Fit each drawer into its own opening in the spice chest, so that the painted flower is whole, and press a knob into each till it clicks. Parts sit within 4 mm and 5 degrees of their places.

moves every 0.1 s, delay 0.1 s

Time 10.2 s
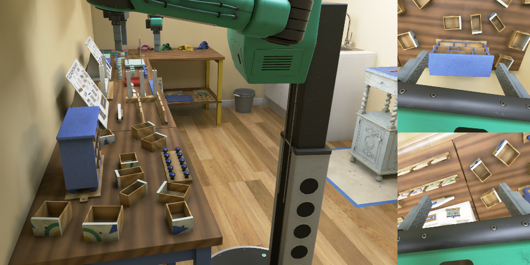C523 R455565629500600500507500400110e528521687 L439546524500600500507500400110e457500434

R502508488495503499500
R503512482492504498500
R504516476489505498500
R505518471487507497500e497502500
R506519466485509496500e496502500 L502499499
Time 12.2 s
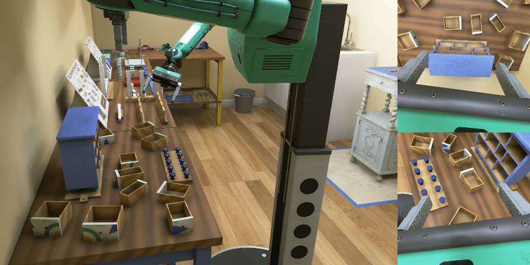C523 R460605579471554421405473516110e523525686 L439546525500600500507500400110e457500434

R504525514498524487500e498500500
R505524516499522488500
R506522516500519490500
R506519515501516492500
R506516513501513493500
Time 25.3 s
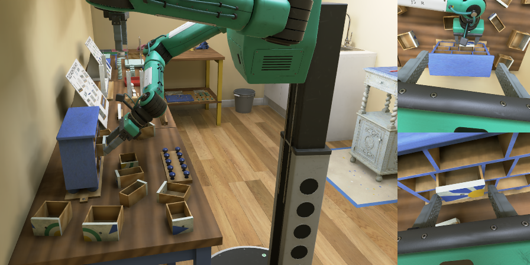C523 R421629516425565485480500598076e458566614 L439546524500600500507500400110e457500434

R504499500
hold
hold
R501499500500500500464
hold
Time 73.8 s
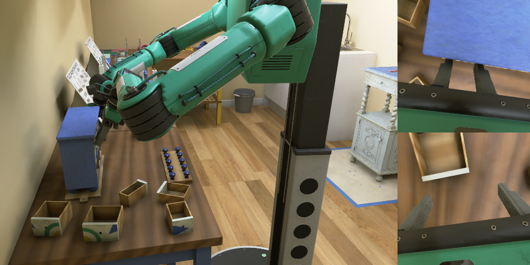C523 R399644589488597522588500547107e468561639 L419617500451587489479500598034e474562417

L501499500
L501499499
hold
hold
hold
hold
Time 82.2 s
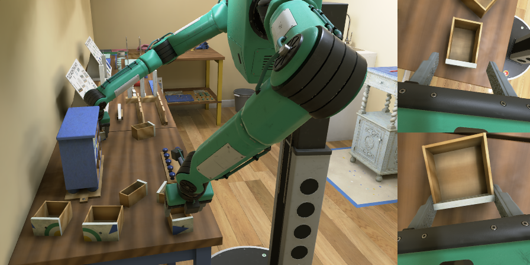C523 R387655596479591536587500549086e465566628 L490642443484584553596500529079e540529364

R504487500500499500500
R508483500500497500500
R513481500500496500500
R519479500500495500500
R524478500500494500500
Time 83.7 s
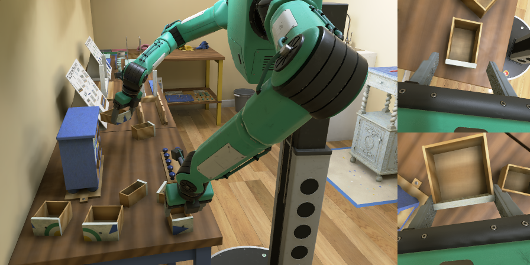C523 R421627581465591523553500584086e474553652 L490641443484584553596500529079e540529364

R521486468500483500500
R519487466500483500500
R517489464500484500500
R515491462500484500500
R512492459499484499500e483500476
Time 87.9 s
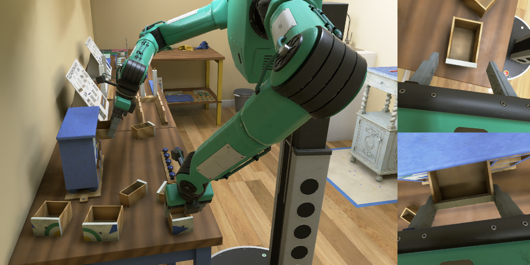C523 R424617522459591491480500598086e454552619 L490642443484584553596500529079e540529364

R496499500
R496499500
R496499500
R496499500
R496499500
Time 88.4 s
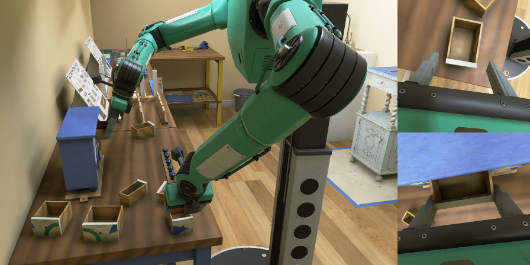C523 R421617521459591491480500598086e453552618 L490642443484584553596500529079e540529364

R496499501
R496499501
R496499500
R496499499
R496499500
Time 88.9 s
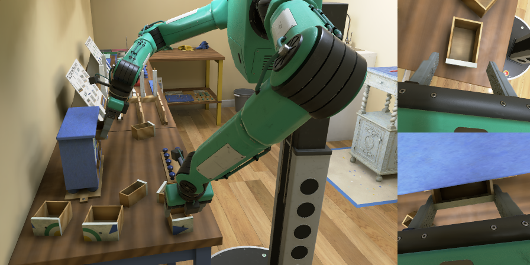C523 R419617521459591491480500598086e453552617 L490642443484584553596500529079e540529364

R497499500
hold
R500499501
hold
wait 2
R501499501500500500514
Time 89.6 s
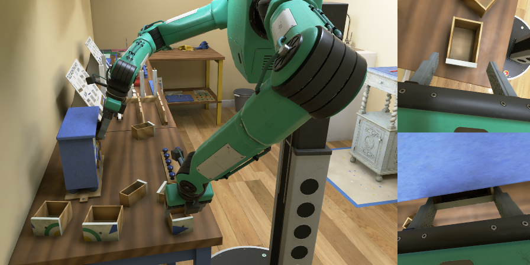C523 R417617520459591491480500598086e453551616 L490642443484584553596500529079e540529364

R501499501500500500508
hold
hold
R503499501500500501500
R506499502499500504500
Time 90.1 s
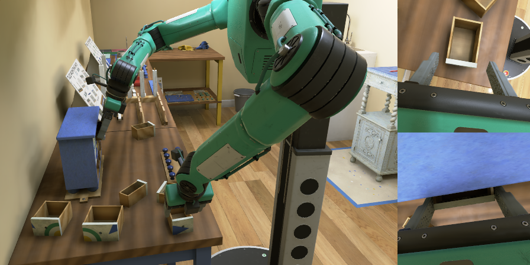C523 R417617520459591491480500598094e453551616 L490642443484584553596500529079e540529364

R509500503498500507500
R513500504498500509500
R514500504498500509500
R511500503498500508500
R507500502499500505500
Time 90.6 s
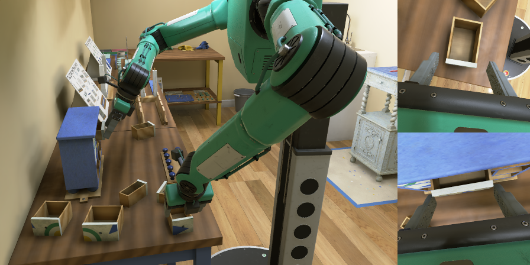C523 R422617521448585489480500598094e455554619 L490642443484584553596500529079e540529364

R504500501
R502499501500500501500
hold
R501499501500500500464
hold
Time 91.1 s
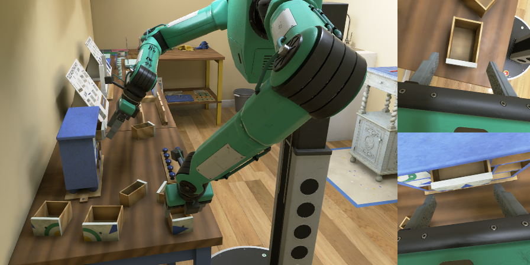C523 R423617521444582488480500598094e455555620 L490642443484584553596500529079e540529364

hold
hold
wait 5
R500499501
R498499500
R496499500
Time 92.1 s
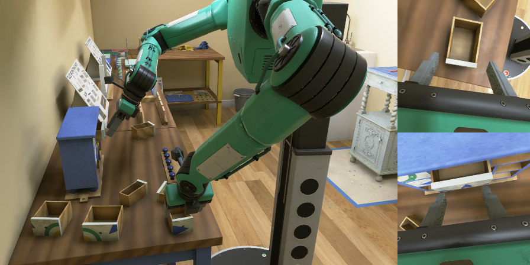C523 R423617521444582488480500598058e455555619 L490642443484584553596500529079e540529364

R496499500
R496499500
R496499500
R496500500
R497500500
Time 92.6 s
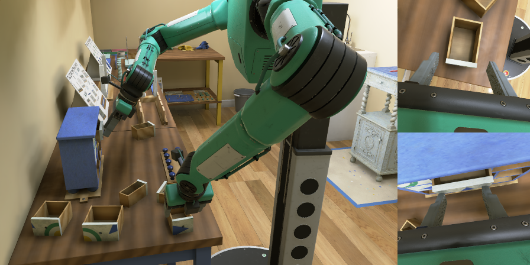C523 R420617521444582488480500598058e455555619 L490642443484584553596500529079e540529364

R497499500
R496499500
R495499501
R496500501
R496500501
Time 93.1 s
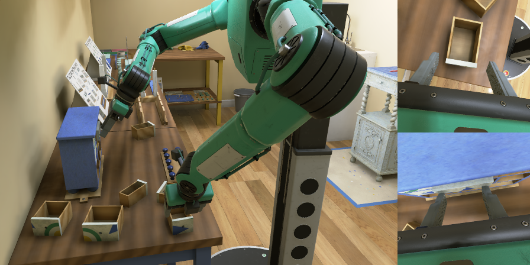C523 R418617520444582488480500598058e454554618 L490642443484584553596500529079e540529364

R496499500
R496498500
R497498500
R496499500
R496499500
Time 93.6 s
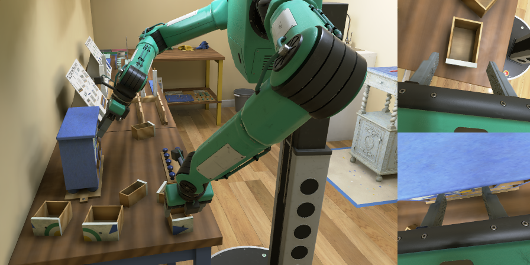C523 R416617520444582489480500598058e454554617 L490642443484584553596500529079e540529364

R501499501
hold
hold
hold
hold
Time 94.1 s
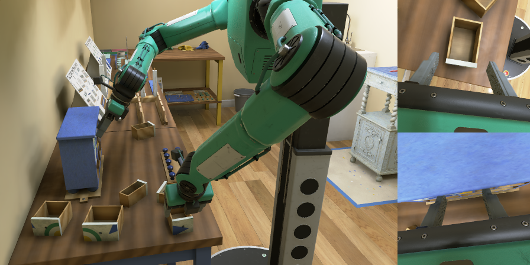C523 R415617520444582488479500598058e454554617 L490642443484584553596500529079e540529364

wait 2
R503499501
R506499502
R510499503
R514500503
R517502501500497500500
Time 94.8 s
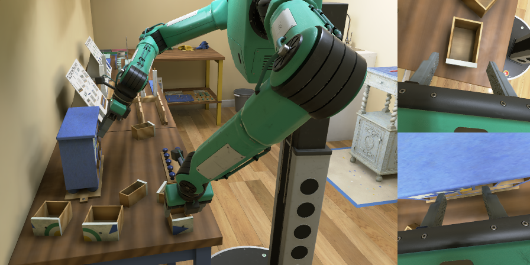C523 R416617520444582488480500598058e454554618 L490642443484584553596500529079e540529364

R520504497500495500500
R523505493500493500500
R525506490500490500500
R526507486500487500500
R526510482500485500500
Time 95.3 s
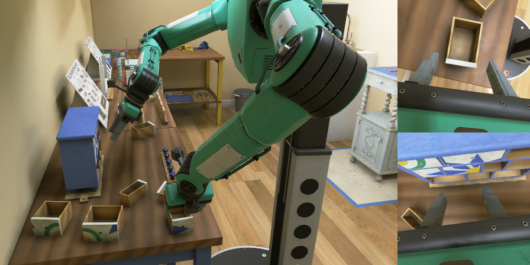C523 R428620517446582482469500595058e455556618 L490642443484584553596500529079e540529364

R525511480499484500500
R525512478499483500504
R524513478500482500500
R524515479500482500500
R523517480499483500497
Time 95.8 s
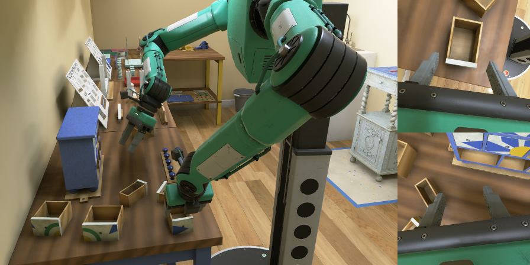C523 R440625507452582468444500583062e455559613 L490642443484584553596500529079e540529364

R522519481499484500500
R520518483500485500500
R516516485500487500500
R512514488500490500500
R509512491500492500500
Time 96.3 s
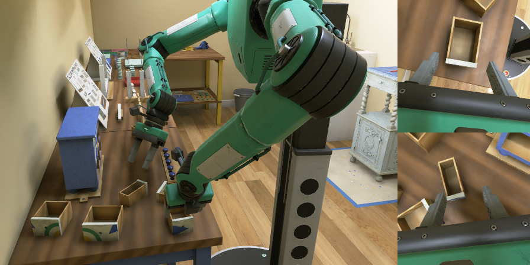C523 R451636495465582455421500561059e455562607 L490642443484584553596500529079e540529364

R507509494499494500503
R505506497499497500500
R503503499500498500496
hold
hold
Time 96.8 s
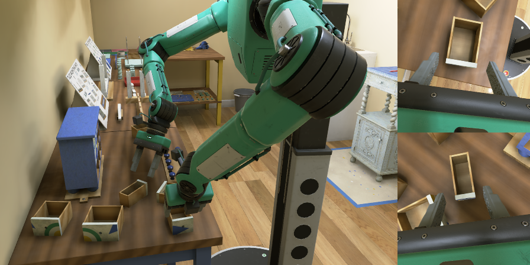C523 R454641491469582451415500553062e455563604 L490642443484584553596500529079e540529364

hold
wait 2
R501501501
R500504500
R500508499
R499511499
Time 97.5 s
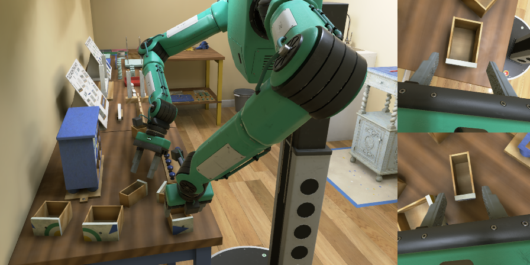C523 R454642491470582451415500553058e455563603 L490642443484584553596500529079e540529364

R499514498
R499516497500501500500
R500516498
R500514499
R500511500
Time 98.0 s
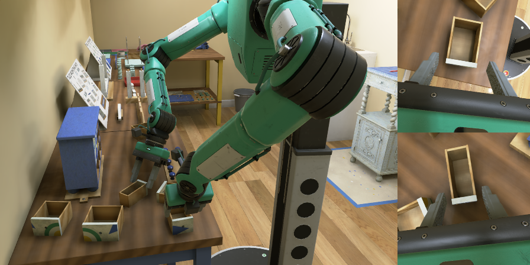C523 R453651489469582452416500554058e457568600 L490642443484584553596500529079e540529364

R500509500
R500506500
R501503500
R501501500
hold
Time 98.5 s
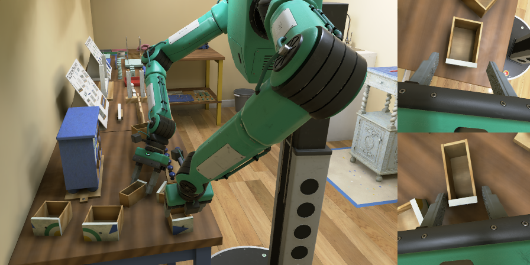C523 R453655489469582452416500554058e458570599 L490642443484584553596500529079e540529364

hold
R501499502500500500470
hold
hold
hold
hold
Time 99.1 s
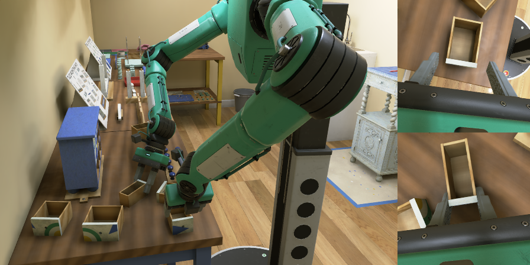C523 R453655489469582452416500554038e458570599 L490642443484584553596500529079e540529364

hold
R501497500
R501494500
R501490501
R500487504500501500500
R499484507500503500500
R498482510500505500500
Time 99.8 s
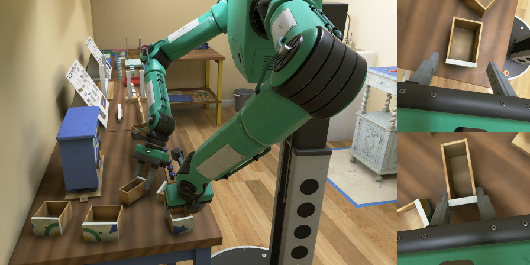C523 R453652489469582452416500554038e457568600 L490642443484584553596500529079e540529364

R496480514500508501500
R495479518499511501500
R493480524499513500500
R491481528500515500500
R489482530500517500500
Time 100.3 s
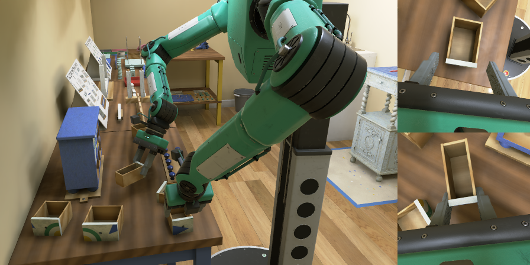C523 R451642496462582456424500565038e457566608 L490642443484584553596500529079e540529364

R488484531500517500500
R488486533500517501500
R488487534500517501500
R487488536500517500500
R486490536500517500500
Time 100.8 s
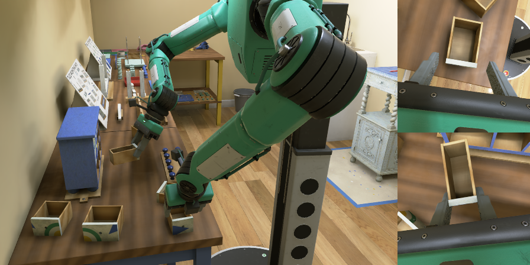C523 R443633515450582471451500587038e461565620 L490642443484584553596500529079e540529364

R487492532500515500500
R487493527501513500500
R488495522501510500500
R490496517500507500500
R492497511500505501500
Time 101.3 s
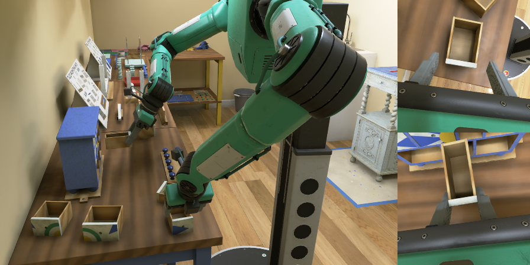C523 R436629530445582486475500597038e464563629 L490642443484584553596500529079e540529364

R494498506500503501500
R496499502
R497499501
hold
R500499501
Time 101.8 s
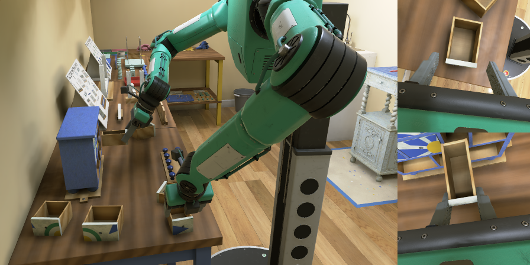C523 R433629533444582489480500598038e464562630 L490642443484584553596500529079e540529364

hold
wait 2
R499499502
R497499502
R497499501
R498499501
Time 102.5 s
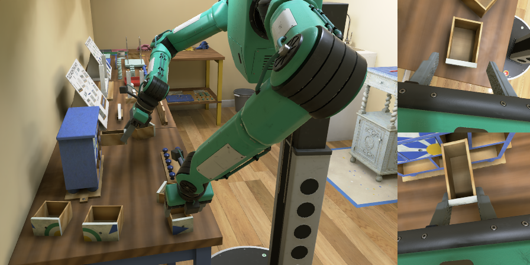C523 R431629533443582489480500598038e464562630 L490642443484584553596500529079e540529364

R497499500
R496499500
R496499500
R496499500
R496499500
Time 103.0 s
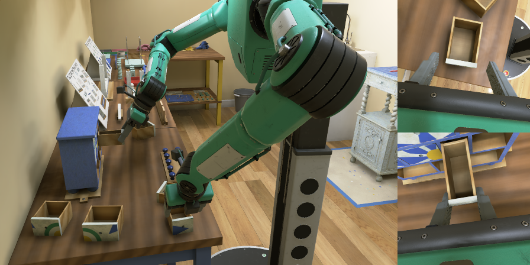C523 R429629533443582489480500598038e463562630 L490642443484584553596500529079e540529364

R496499500
R496499500
R496499499
R495499499
R495499500
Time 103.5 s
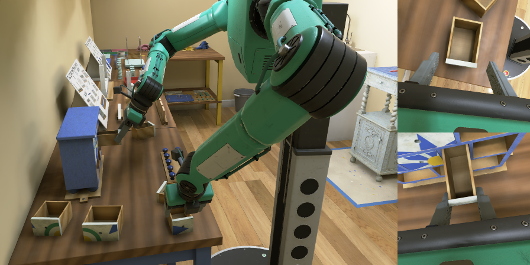C523 R426629532444582489480500598038e463561629 L490642443484584553596500529079e540529364

R496499500
R496499501
R497499500
R497499500
R496499500
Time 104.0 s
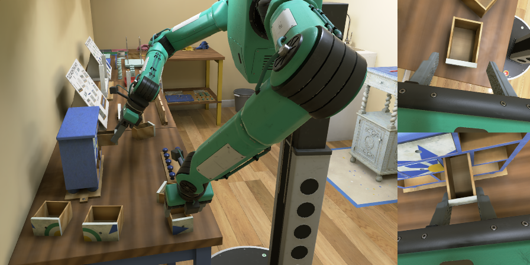C523 R423629532444582489480500598038e462561628 L490642443484584553596500529079e540529364

R495499500
R495499500
R496499500
R496499500
R496499501500501500500
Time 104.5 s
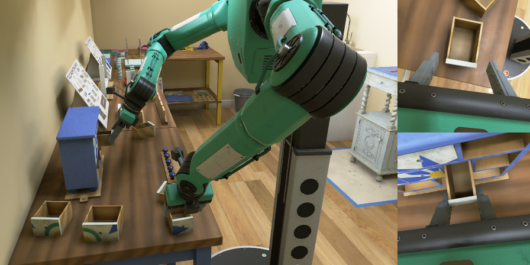C523 R421629531444582489480500598038e461560627 L490642443484584553596500529079e540529364

R495499501
R495499500
R495499500
R496499500
R496499500
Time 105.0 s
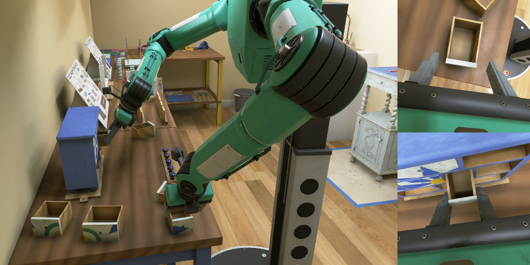C523 R418629531444582489481500598038e460560626 L490642443484584553596500529079e540529364

R496499499
R496499499
R496499500
R497499501
R498499501
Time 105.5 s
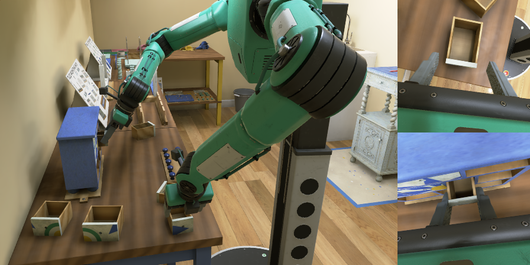C523 R415629530444582489481500598038e460559625 L490642443484584553596500529079e540529364

hold
hold
hold
R501499501500500500514
R501499501500500500508
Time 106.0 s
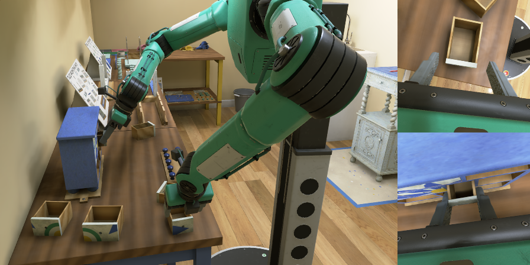C523 R414629530444582489481500598041e460559625 L490642443484584553596500529079e540529364

hold
hold
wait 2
R503500501
R507500502
R511500504
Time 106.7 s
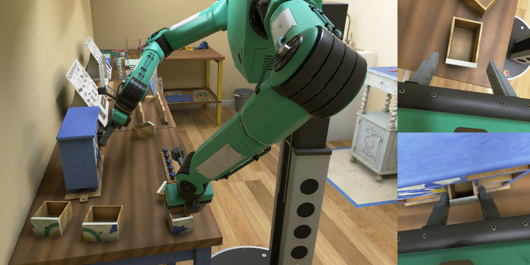C523 R414629530444582489481500598046e460559625 L490642443484584553596500529079e540529364

R514500505
R514500504
R512500503
R508500502
hold
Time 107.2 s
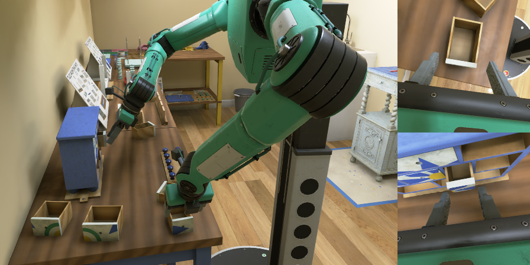C523 R421629531444582489481500598046e461561627 L490642443484584553596500529079e540529364

hold
R501499501500500500464
hold
R501499501
hold
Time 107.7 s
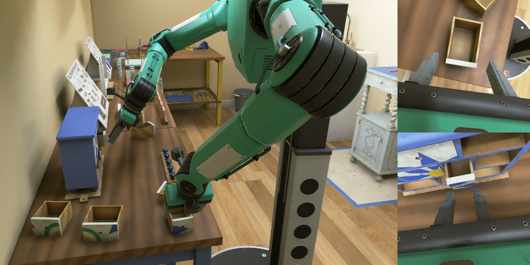C523 R421629531444582489481500598019e461561627 L490642443484584553596500529079e540529364

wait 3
R500499501
R498499501
R496499500
R496499500
R497499500
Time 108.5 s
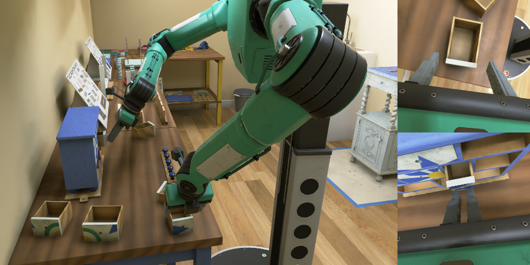C523 R420629531444582489481500598010e461561627 L490642443484584553596500529079e540529364

R497499500
R496499500
R496499499
R496499499
R496499500
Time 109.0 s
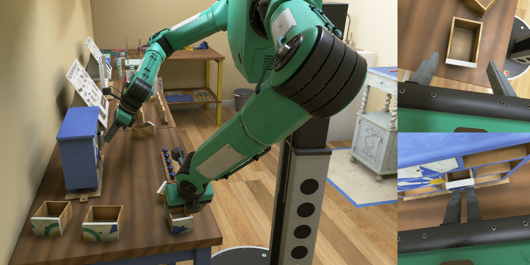C523 R418629531444582489481500598010e460560626 L490642443484584553596500529079e540529364

R496499500
R496499500
R496499500
R495500500
R496500500
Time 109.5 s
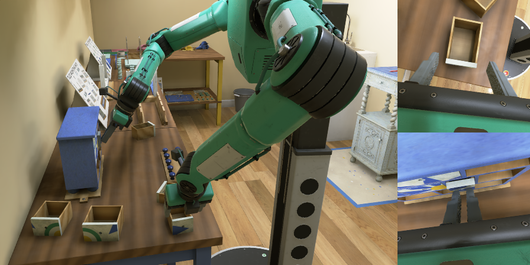C523 R415629530444582489481500598010e460560625 L490642443484584553596500529079e540529364

R496499500
R496499500
R496499500
R497499501
R501499501
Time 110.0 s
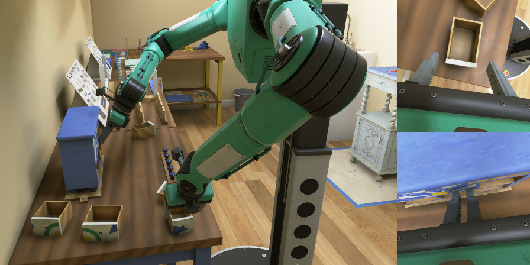C523 R413630529444582489480500598010e459560624 L490642443484584553596500529079e540529364

hold
hold
hold
hold
hold
R503499502
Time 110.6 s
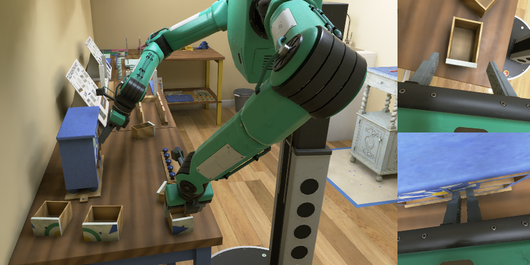C523 R413629529444582489481500598010e459560624 L490642443484584553596500529079e540529364

R506499503
R510499504
R513500505499500500503
R516500509499499500500
R517500513500498501505
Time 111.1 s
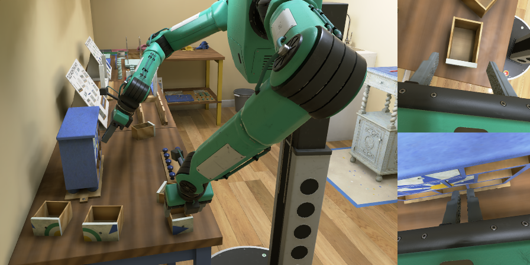C523 R416629530444582489481500598013e460560626 L490642443484584553596500529079e540529364

R517501520500497501500
R517501525499496502508
R516502531499496502500
R515503535498495503510
R512502539498494503500
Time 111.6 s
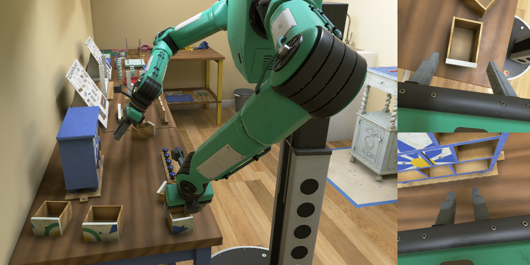C523 R425630542442580485475500597026e467559639 L490642443484584553596500529079e540529364

R511502541499493503509
R511502541499493503500
R512502541498493503510
R512502542498494503500
R511502542498494504509
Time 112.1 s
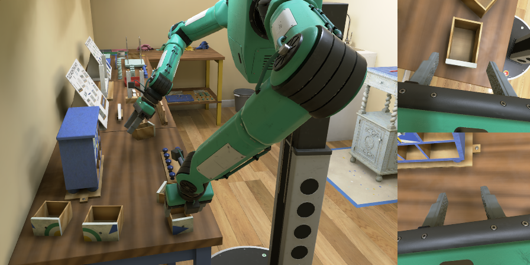C523 R431632561440577476464501593054e483552660 L490642443484584553596500529079e540529364

R511503540498493504500
R512503539499493503508
R511504539499494503500
R509505539499494503505
R509505538499495503500
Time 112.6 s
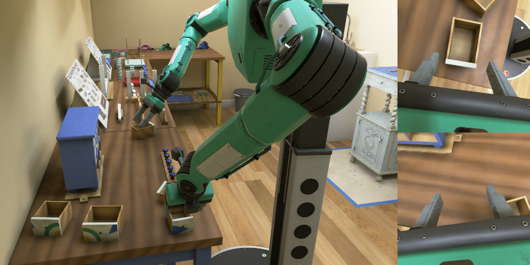C523 R437634585439572466452501588072e502543675 L490642443484584553596500529079e540529364

R510505535498495502500
R511507534498496502500
R510507533499496502500
R509507530499497502500
R508507526499498501503
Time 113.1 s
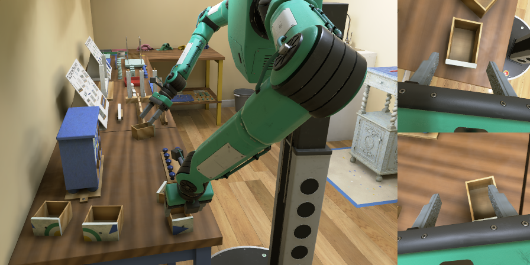C523 R443637604440568459444501583077e517537682 L490642443484584553596500529079e539529364

R507507521500498500500
R505504517500498501500
R504502512
R504502508
R502500504
